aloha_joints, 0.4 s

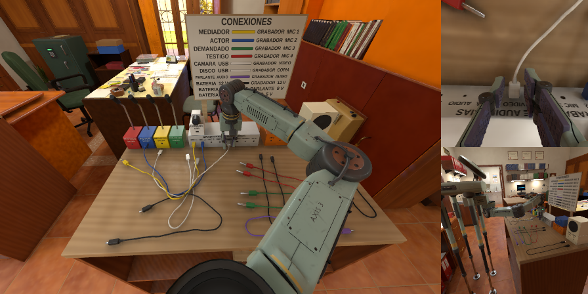R joints 51 97 -81 93 93 -94 39, 787 -38 50, 11 1 -99, -6 100 0, 29. Torso joints 617. Base. Head 0 41. Camera 240 0 504, 75 0 -66, 0 -100 0
[0.894, 1.693, -1.410, 1.627, 1.631, -1.637, 0.688, 0.24, 0.617, 0.000, 0.000, 0.000, 0.001, 0.719]

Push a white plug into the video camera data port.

[0.894, 1.697, -1.405, 1.626, 1.636, -1.643, 0.688, 0.23, 0.617, 0.000, 0.000, 0.000, 0.001, 0.719]
